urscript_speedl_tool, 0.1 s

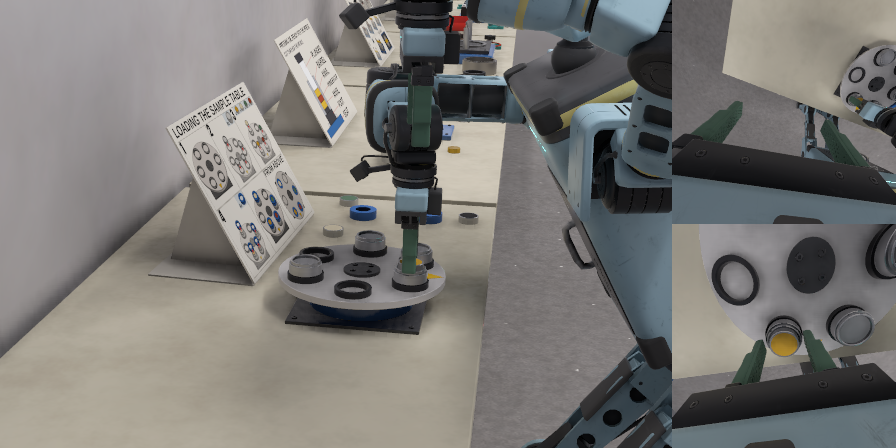R 125 586 1637, 0 100 0, 11 0 99, 53. L 105 304 1335, 0 100 0, 2 0 100, 110. Base. Camera 688, 1 31 95, 100 -2 0

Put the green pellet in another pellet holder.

speedl(in_tool([0.000, 0.000, -0.012, 0.00, 0.00, 0.00]), a=5) # right
rq_move(133) # right
speedl(in_tool([0.000, 0.000, 0.000, 0.00, 0.00, 0.00]), a=5) # left
rq_move(0) # left
set_base([0.000, 0.000, 0.00])
